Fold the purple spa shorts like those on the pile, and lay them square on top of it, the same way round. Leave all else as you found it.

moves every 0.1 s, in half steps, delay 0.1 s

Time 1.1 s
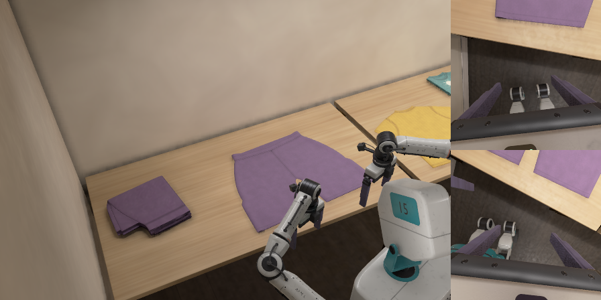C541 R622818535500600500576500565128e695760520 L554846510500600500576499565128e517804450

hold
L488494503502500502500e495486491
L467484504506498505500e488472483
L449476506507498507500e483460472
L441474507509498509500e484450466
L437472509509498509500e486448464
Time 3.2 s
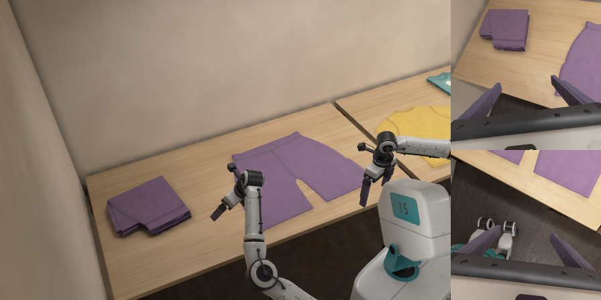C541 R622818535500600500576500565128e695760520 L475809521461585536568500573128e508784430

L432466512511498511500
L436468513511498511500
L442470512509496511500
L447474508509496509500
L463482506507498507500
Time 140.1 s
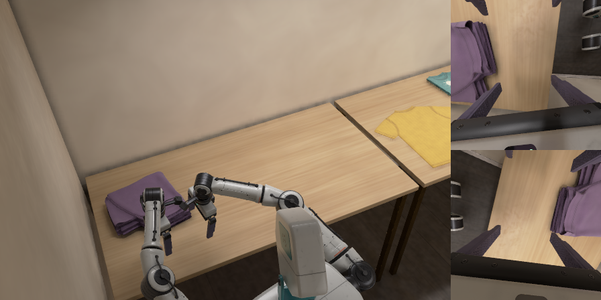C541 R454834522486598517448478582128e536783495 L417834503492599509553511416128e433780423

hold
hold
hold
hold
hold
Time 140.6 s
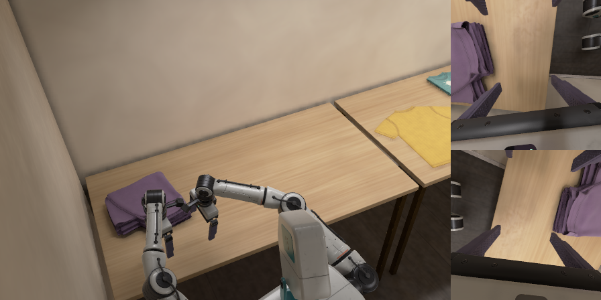C541 R455835521486598516448479582128e537783494 L418834502492599508553511416128e434780421

hold
hold
hold
hold
hold
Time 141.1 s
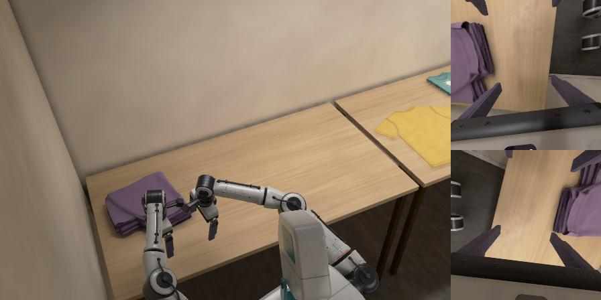C541 R455835521486598516448479582128e537783494 L418834501492599508553511416128e434780421

hold
hold
hold
hold
hold
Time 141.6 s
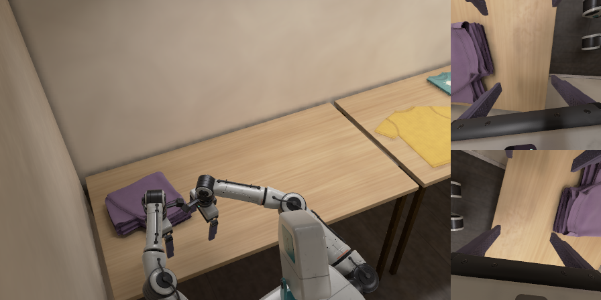C541 R455835521486598516448479582128e537783493 L418834501492599508553511416128e434780421

done
